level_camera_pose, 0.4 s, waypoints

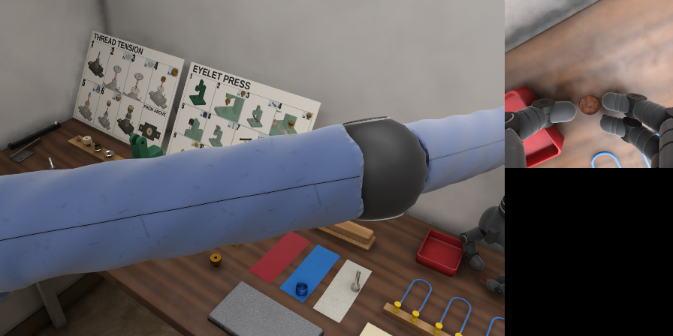R 497 750 640, 0 100 0, 40 0 -92, 29, tips 0 -26 158, 15 25 160, -15 25 160. Base. Camera 763, 0 58 81, 100 0 0
R624687410500600500540500408029t500500500i500500500m500500500 B500500500

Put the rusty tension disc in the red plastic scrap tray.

R624691410500600500540500408028
